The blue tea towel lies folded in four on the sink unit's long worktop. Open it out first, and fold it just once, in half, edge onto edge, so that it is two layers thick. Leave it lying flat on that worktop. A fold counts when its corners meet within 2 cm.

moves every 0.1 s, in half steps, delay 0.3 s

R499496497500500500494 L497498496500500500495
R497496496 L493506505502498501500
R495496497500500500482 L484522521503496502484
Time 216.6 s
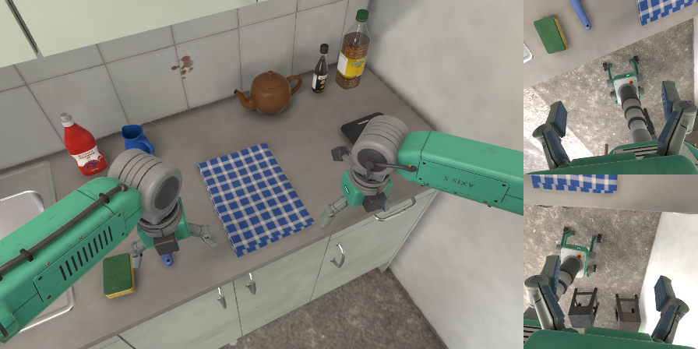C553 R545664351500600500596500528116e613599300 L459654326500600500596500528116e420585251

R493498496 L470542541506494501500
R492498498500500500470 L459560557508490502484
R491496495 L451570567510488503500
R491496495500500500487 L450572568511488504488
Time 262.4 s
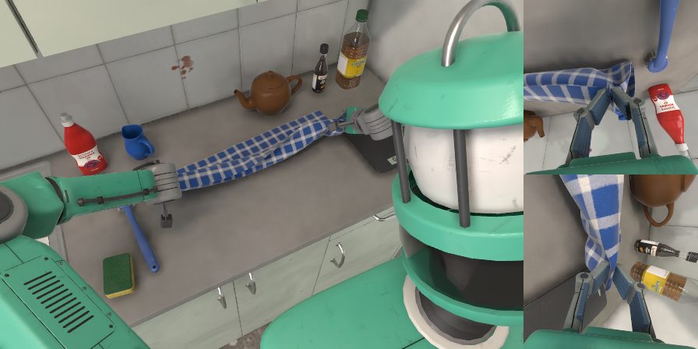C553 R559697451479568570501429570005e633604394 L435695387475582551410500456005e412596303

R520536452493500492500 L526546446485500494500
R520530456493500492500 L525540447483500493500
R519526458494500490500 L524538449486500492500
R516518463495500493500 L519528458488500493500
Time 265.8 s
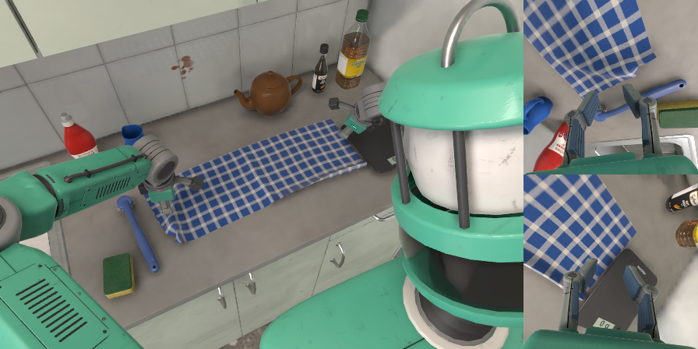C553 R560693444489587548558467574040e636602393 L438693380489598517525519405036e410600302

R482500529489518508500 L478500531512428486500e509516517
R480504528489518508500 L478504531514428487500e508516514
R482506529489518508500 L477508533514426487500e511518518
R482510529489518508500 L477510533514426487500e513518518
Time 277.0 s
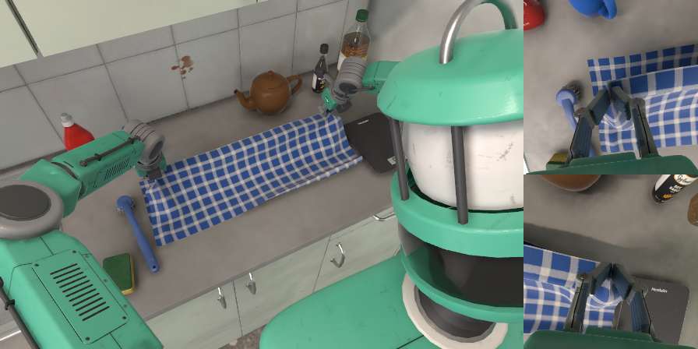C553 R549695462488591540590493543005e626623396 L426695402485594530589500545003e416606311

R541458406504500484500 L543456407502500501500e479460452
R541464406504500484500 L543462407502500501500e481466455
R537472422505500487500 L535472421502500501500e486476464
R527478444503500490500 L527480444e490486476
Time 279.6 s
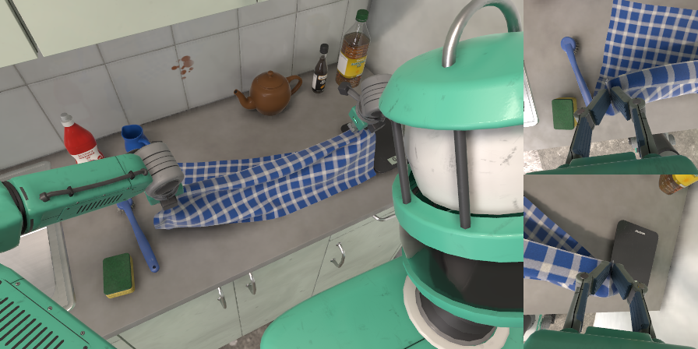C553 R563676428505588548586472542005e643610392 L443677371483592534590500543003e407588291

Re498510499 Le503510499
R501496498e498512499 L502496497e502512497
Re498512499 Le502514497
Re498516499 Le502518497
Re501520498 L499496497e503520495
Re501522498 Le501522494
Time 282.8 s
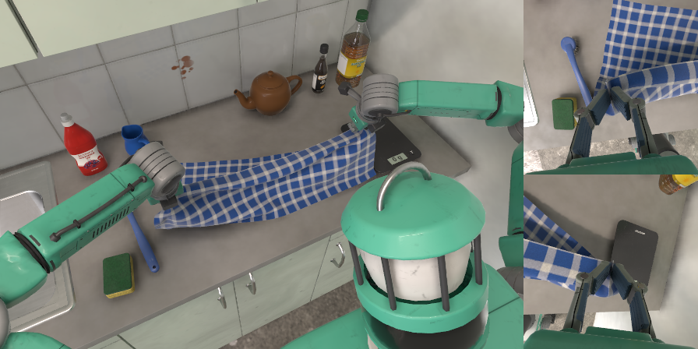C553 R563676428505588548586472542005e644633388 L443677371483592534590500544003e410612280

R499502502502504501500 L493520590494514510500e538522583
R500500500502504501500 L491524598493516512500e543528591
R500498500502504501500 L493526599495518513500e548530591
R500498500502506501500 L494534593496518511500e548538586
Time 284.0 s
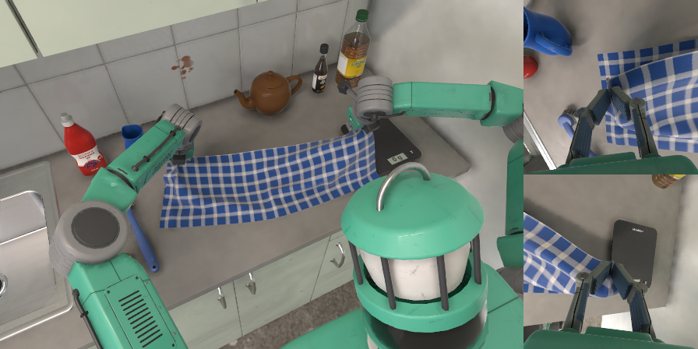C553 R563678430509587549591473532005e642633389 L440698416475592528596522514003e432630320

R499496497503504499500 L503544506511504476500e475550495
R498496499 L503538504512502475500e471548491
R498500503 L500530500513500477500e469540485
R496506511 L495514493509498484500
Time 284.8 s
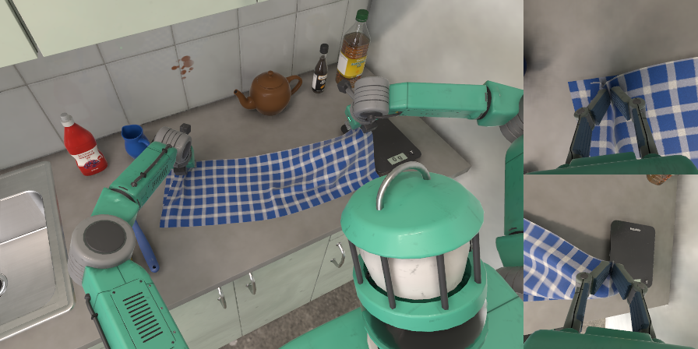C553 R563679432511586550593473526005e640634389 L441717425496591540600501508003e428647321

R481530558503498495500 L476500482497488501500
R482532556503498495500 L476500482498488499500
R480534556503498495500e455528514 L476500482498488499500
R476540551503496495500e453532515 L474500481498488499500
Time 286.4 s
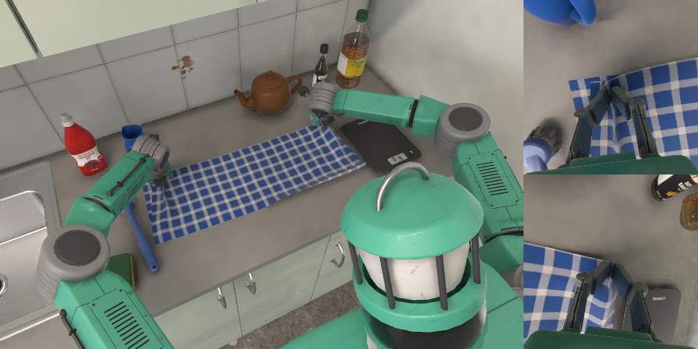C553 R546711468511586550587467537005e612652396 L424717414486593534593500538003e420641314

R497506498491500520500 L497500494500498500500
R499502497496500511500
R499498497
hold
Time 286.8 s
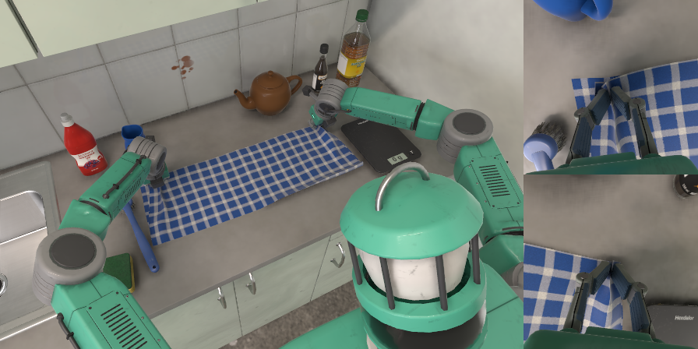C553 R544716469494591542591488540005e616656397 L422717413486593533592500540003e419642313

hold
hold
R504500500496500507510
R510502503495500513515
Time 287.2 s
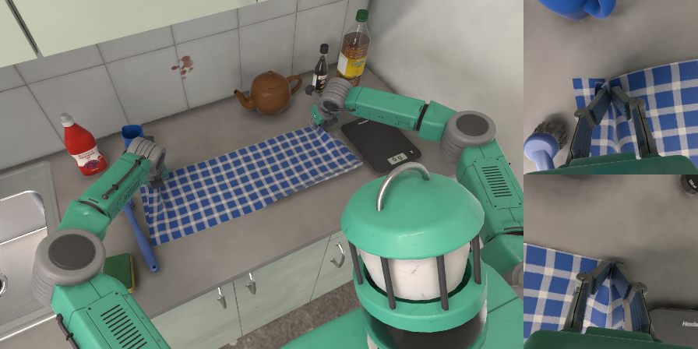C553 R543717470489591540591493541005e617657397 L422717412486593533591500540003e419642313

R514502503496500511500
R513502501497500505519
R512502502
R512502502500500500510
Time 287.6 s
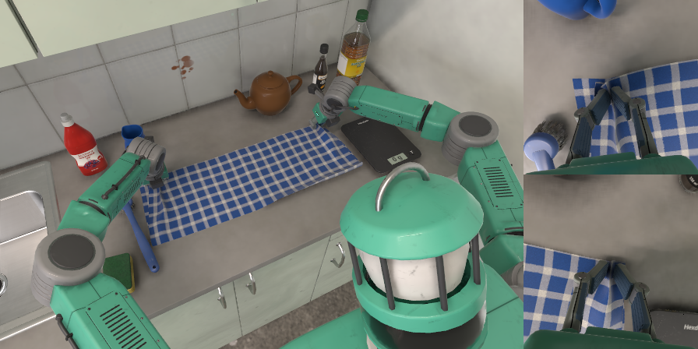C553 R545717470484591538591499541018e619658397 L422717412486593533591500540003e419642313

R512502502
R512502502500500500503
R510502503
hold
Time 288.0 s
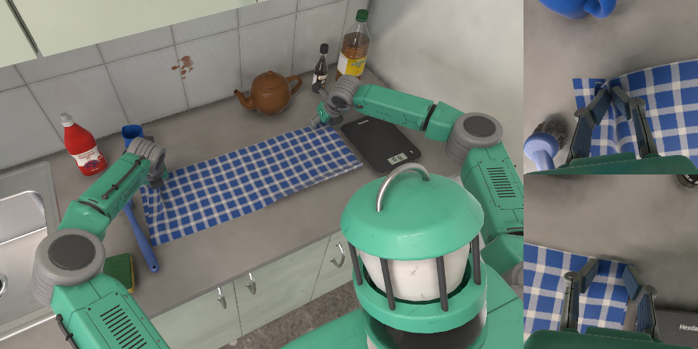C553 R547717471483591537591500541038e622658397 L422717412486593533591500540003e419642313

R503498499
R501490498501500498495
R499474497
R495456497498500499490
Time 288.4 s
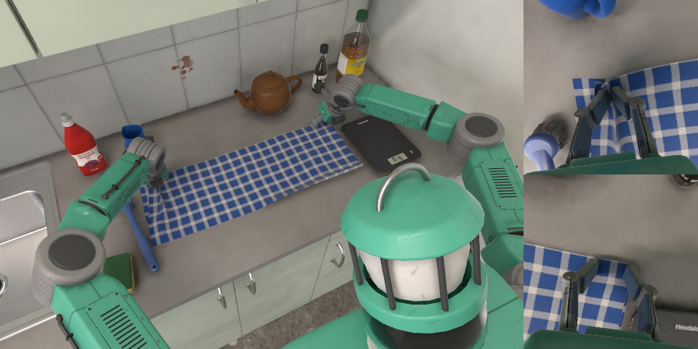C553 R548717472483591537591501541040e622658396 L422717412486593533591500540003e419642313

R489448499493500496492
R488450500487500495500
R491468500
R497486498497500498500
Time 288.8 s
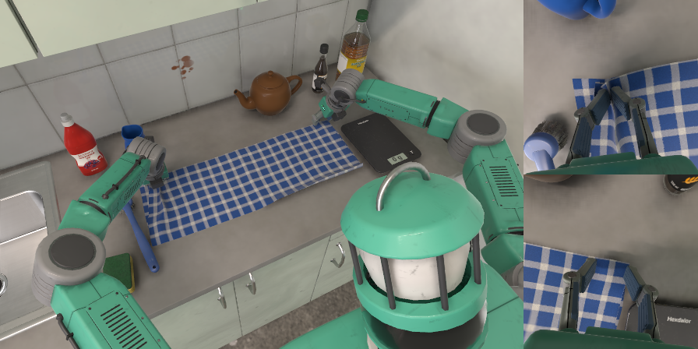C553 R548711472484592536591500540036e622656396 L422717412486593533591500540003e419642313

hold
hold
hold
hold
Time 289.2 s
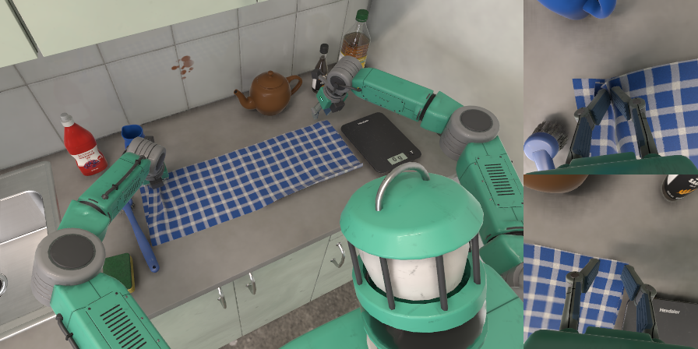C553 R546707472486594531591500541034e617653397 L422717412486593533591500540003e419642313

hold
R499510502498500499500 L504492497
R496524507497500498500 L507482499
R495538509497500498500 L510474503
R497540510497500498500 L511470504
R500536504 L512472502
R500524500 L511478501
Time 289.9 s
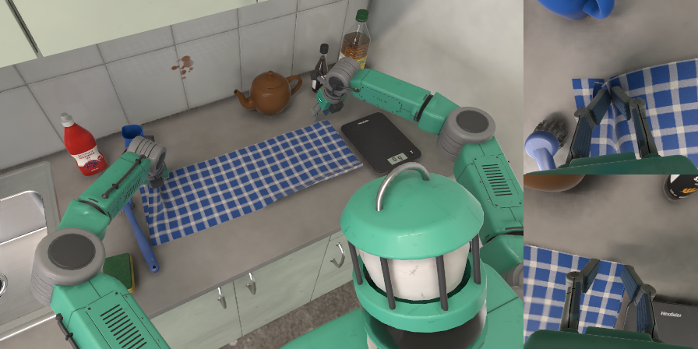C553 R546709473487594530591500541034e614655397 L422716412486593533591500540003e419641313

R502514497 L509486500
R500508496 L506490501
R502506497 L503494499
R504506497500500500490
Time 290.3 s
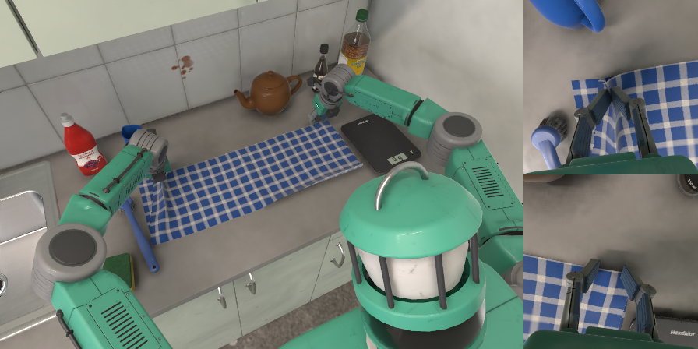C553 R545717475488595528591500541034e610659397 L424712414486593533592500540003e421639313

R502506497498500499490
R502506497498500499490
R500506496500500500490
R502506497500500500490
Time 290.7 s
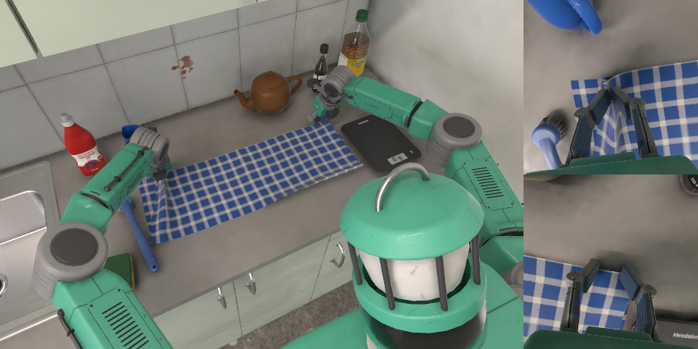C553 R545717475487595529591500541033e610659397 L425711414486593533591500540003e421638314

R502506497500500500490
R497504496500500500492
R499504497500500500492
R501504498500500500492
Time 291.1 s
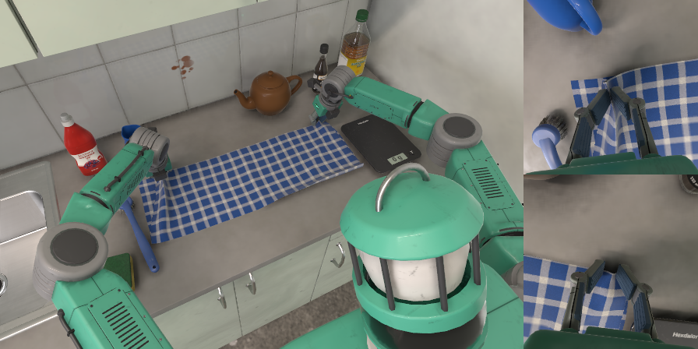C553 R545717475487595528591500540016e610659397 L425711414486593533591500540003e421638314

R502504497
hold
hold
hold
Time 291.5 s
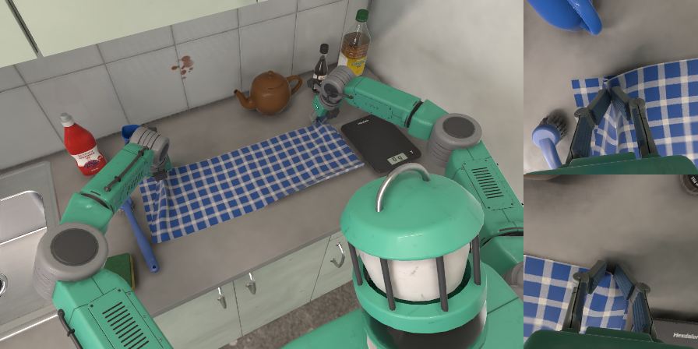C553 R545717475487595528591500541015e610659397 L425711414486593533591500540003e421638314

R502494497498500499495 L499492497
R498482495 L497488496
R493464492 L493482492
R488448484 L490476490
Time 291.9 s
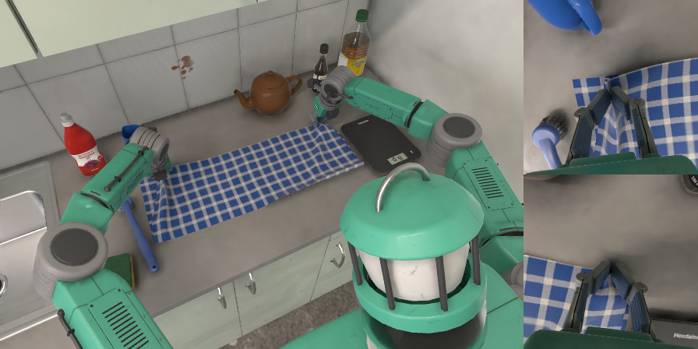C553 R545718475487595529591500541004e610659397 L425711414486593533591500540003e421638314

R481442476e493484496 L484470487
R478444474 L484474487
R486466481 L490484490
R494484490
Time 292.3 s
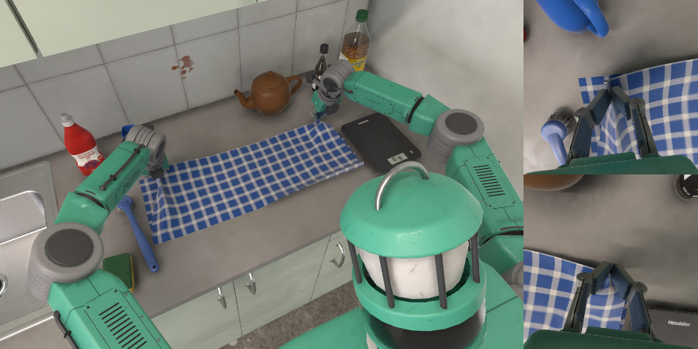C553 R543710473488595528591500540003e610656397 L423707413486593533592500540003e420637312

hold
L501496498
hold
hold
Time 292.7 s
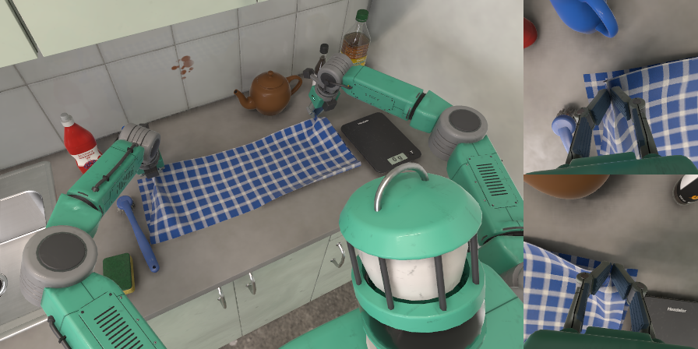C553 R541705470488595528591500541003e610653396 L421705412486593533592500540003e419635310

hold
L502496497
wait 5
L502498497496500507500
L505500496492500514500
R504498497 L510502494487502523500e534500533
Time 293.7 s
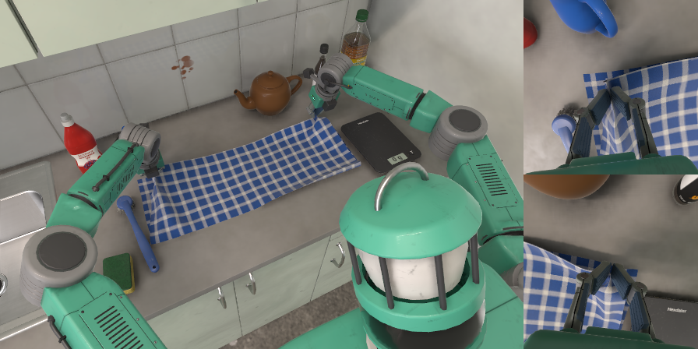C553 R541705470488595528591500541003e610653396 L422705412486593533592500540003e419635310

R505498498 L511504492483504530500e541502537
R505496498 L511506492481504533500
R505496498 L509504491481504533500
R505496498 L511504492482504531500
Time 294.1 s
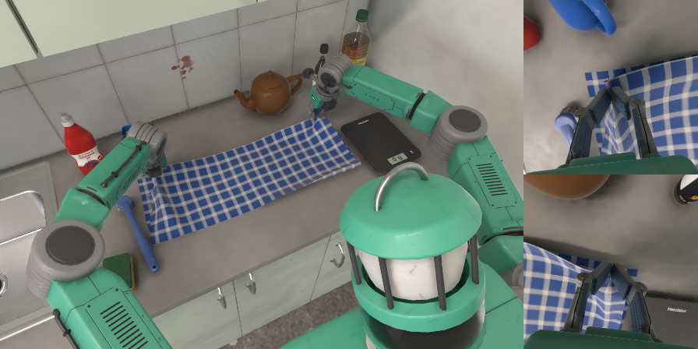C553 R541705470488595528591500540003e610653396 L422705411478593528591510539003e422634313

L513506493484504528500
R505498498 L519516495492504514500
R507498499 L521526496498504499500
R507496499 L519530495504504489500
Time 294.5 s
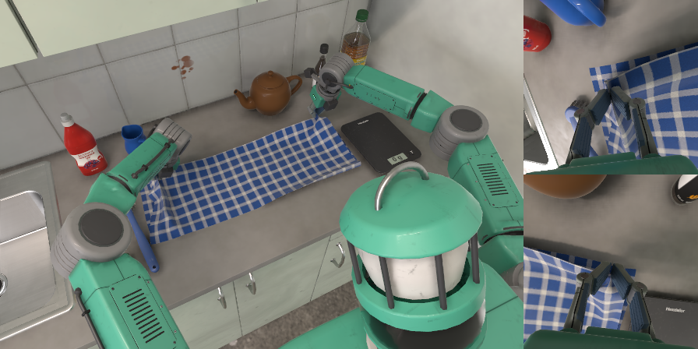C553 R542705471488595528591500541003e611653396 L424707410458589517588535534003e431633320

L518526496508504482500
R503496499 L512520495512502475500e461526483
L506516497514500467500
R501496498 L502514497515500465500
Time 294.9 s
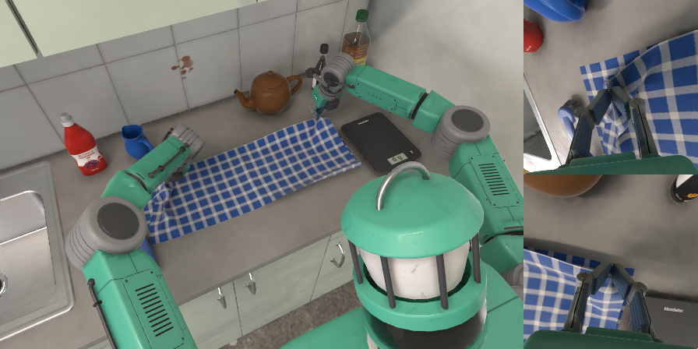C553 R543705471487595528591500541003e611653397 L428712410456588516587539530003e434634322

L502512497517502466500
R502496497 L504508497516502472500
L502506497512500479500
L499504493504498489500
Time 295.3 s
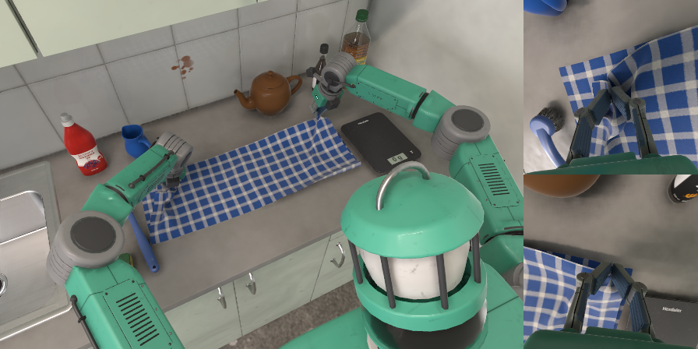C553 R543705471488595528591500541003e611653397 L430716410474594525593517532003e425637317

L495504488500496496500
L494504485498494499500
L492504482499494502500
L491504483499494502500
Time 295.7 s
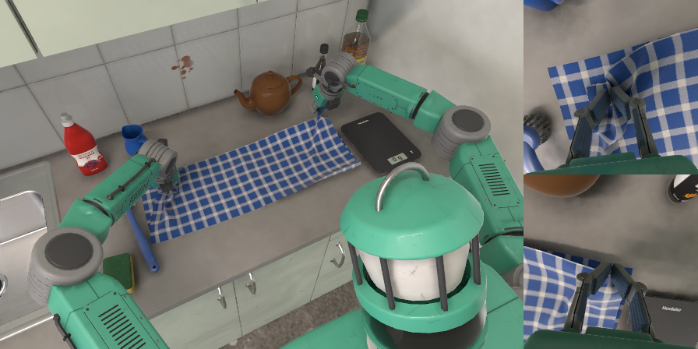C553 R543705471488595528591500540003e612653397 L430717409489594533594500533003e419640312

L492504486499496502510
L490500490497498501506
L489498491497500501516
L486498492
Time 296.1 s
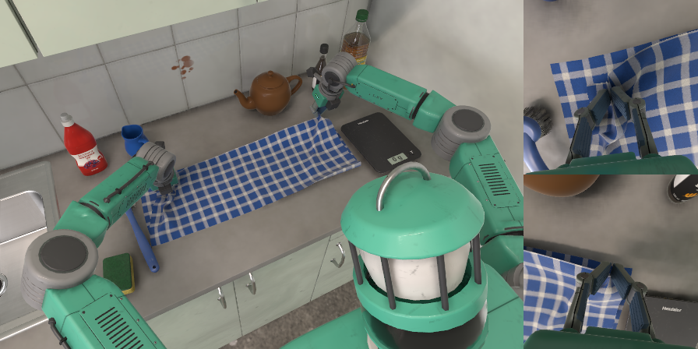C553 R543705471488595528591500541003e612653397 L429717407488594533593499536003e417639310

L487498490500500500525
R502496497 L487498490
L489500491500500500512e496514500
L490500494
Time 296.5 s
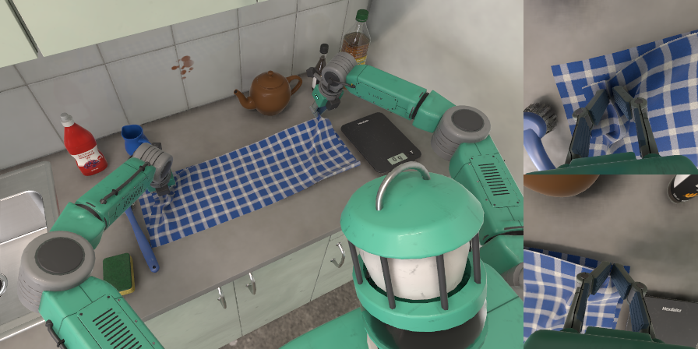C553 R543705471488595528591500541003e612653397 L427717406488594532593500537011e417638309

L492500493499500502504
L492500493
L494498494
L496494495
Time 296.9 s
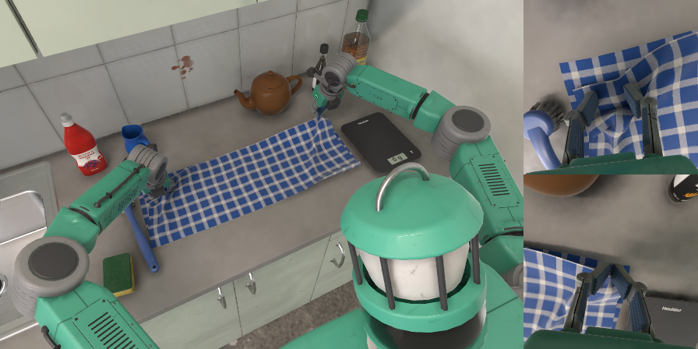C553 R544705471488595528591500541003e612653396 L425717405488594532593499537039e415639307

L497488498500500500497
L497472501
L496454503500500500496
L494444510497500501500
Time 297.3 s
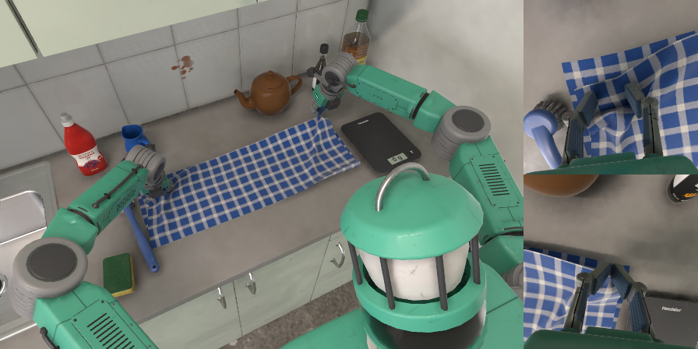C553 R544705471488595528591500541003e612653396 L424717404488594531593500537042e415639307

L491448516494500499500
L493466512
L498486503
hold
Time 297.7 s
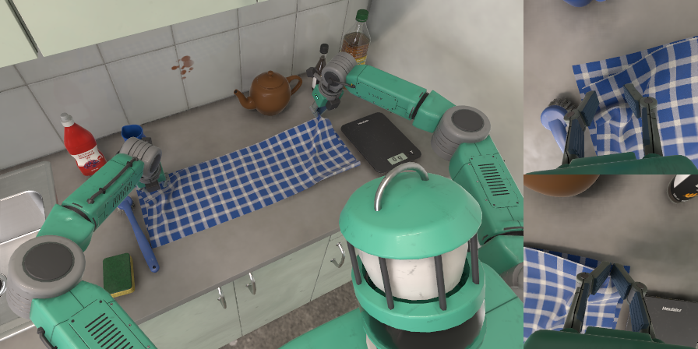C553 R543705471488595528591500541003e612653396 L422710405488594531593500537038e415636307

hold
hold
hold
hold
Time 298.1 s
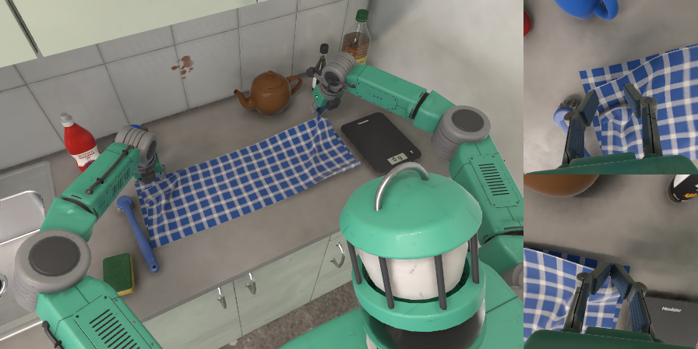C553 R543705471488595528591500541003e612653397 L421705407488595529593500537038e417635308

L498504499500492500500
L495514502500486500497e507520516
L491524504500480500500
L488530505500474500500
L491530504500478500500
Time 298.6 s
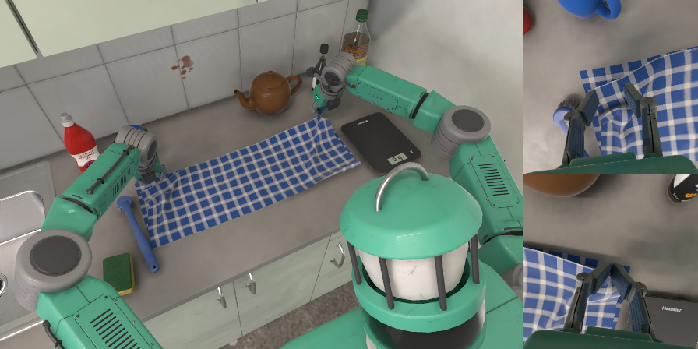C553 R543705471488595528591500541003e612653397 L421706407487595528592500540038e417635309

L492528502500484500500
L496522500
L499520497
L502514497
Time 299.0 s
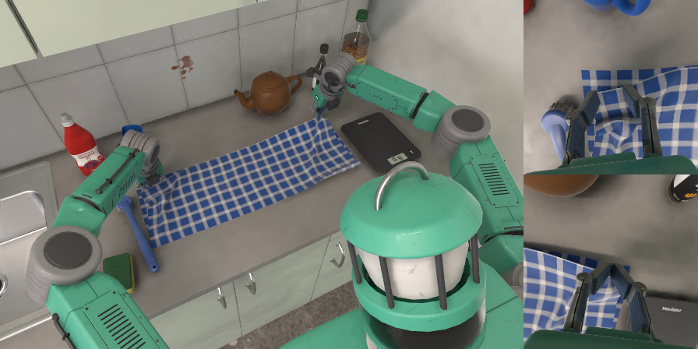C553 R543705471488595528591500541003e612653397 L419713409484595526584500554035e419638312

L502510497
hold
L501504498500500500490
L501504498500500500490
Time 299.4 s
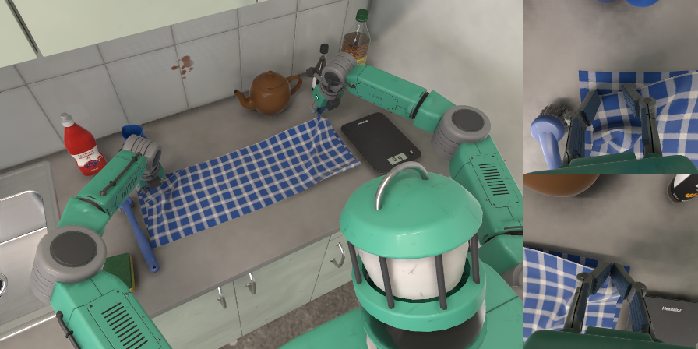C553 R543705471488595528591500541003e612653397 L418717409483595525583500556035e420640313

L500504496500500500490
L502504497
L499502497500500500490
L499502497500500500490
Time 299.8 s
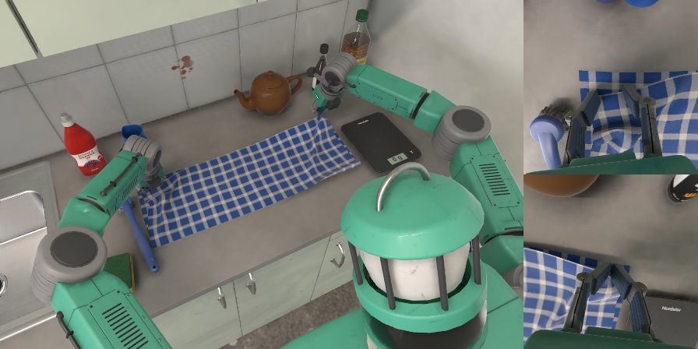C553 R544705471488595528591500541003e612653397 L418717409483595526583500556029e420641313

L497504496499500502490
L499502497499500502490
L502502497500500500492
L500502496500500500493
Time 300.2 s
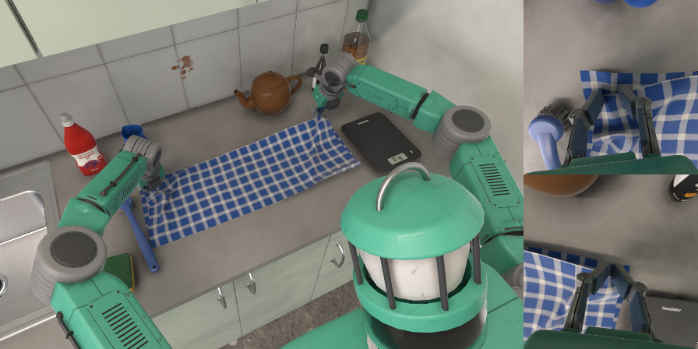C553 R544705471488595528591500541003e612653397 L418717409483595526583499556017e420640313

hold
hold
L499498497500500500495
L499490497
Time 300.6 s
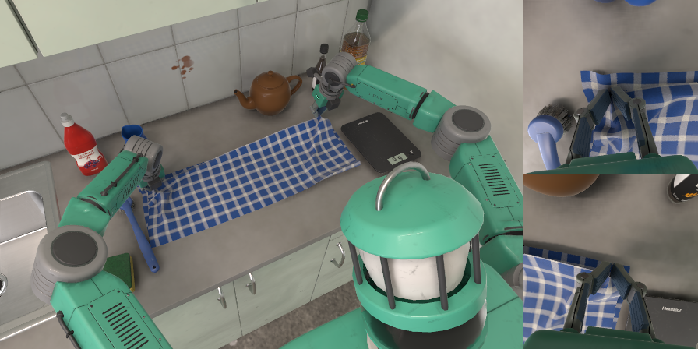C553 R543705471488595528591500541003e612653397 L419717409483595526583500556005e420640313

L499478497
L503462499500508500500e500500500
L508450502500516500500
L511446504500518500500
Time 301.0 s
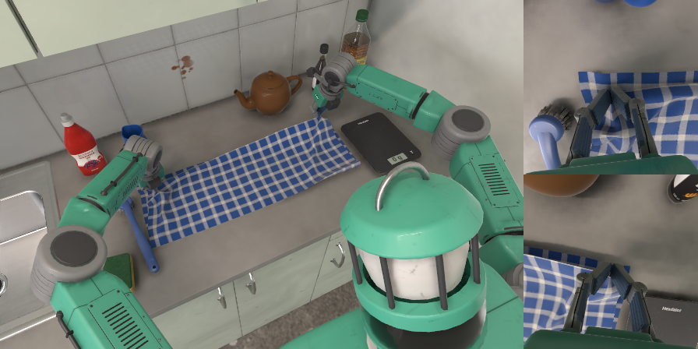C553 R543705471488595528591500541003e612653397 L418717409483595526583500556003e420640313

L514448508500518500500
L510466506500512500500
L506484501
hold
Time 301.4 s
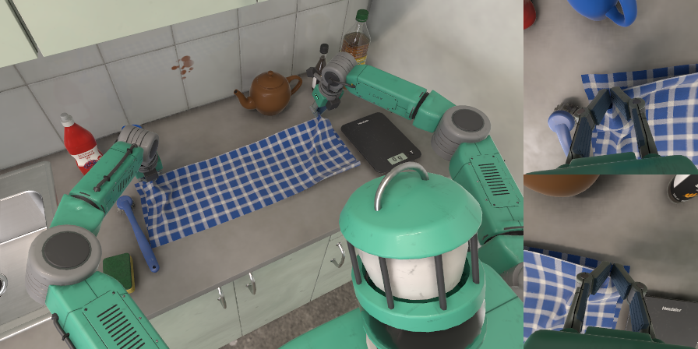C553 R543705471488595528591500541003e612653397 L420707410486595527588500547003e419637312

hold
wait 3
L496500503496502507500
L493504508492504514500
L489508515490506522500
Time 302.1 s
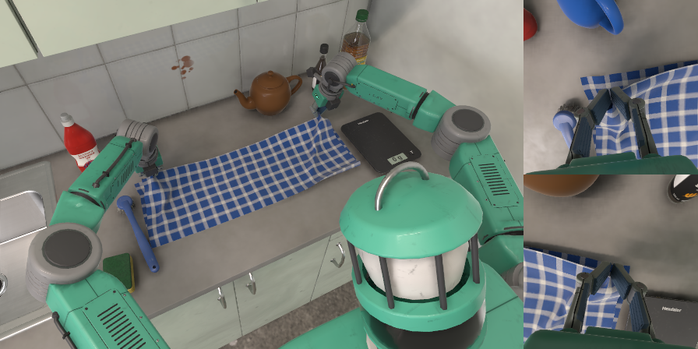C553 R543705471488595528591500541003e612653397 L421704411487595528590500544003e420636312

L488510516487506527500
L492516514489506524500
L498522508494504515500
L503528502498504503500e510534515
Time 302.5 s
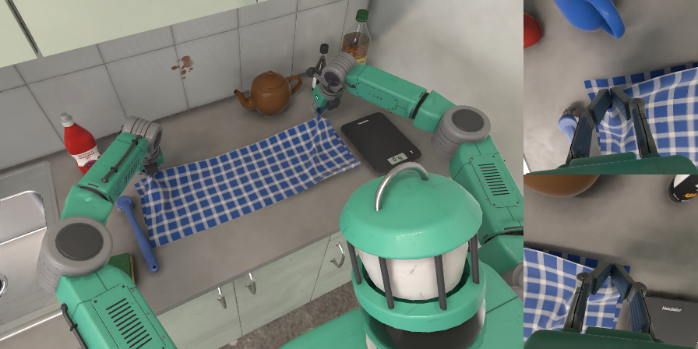C553 R543705471488595528591500541003e612653396 L419706413479595524591509541003e424637316

L506530497503504495500
L508528493510502483500
L508522491513500473500
L508514491513500473500
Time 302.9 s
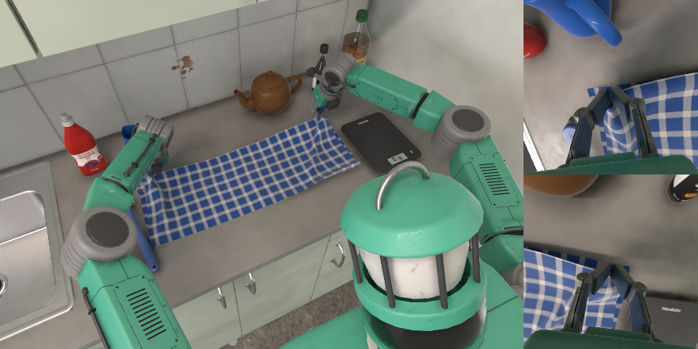C553 R544705472488595528591500541003e612653397 L419711416470593519590521537003e430640321

L504508493509500480511
L498502495506500490500
L491498495502500497525
L489496491
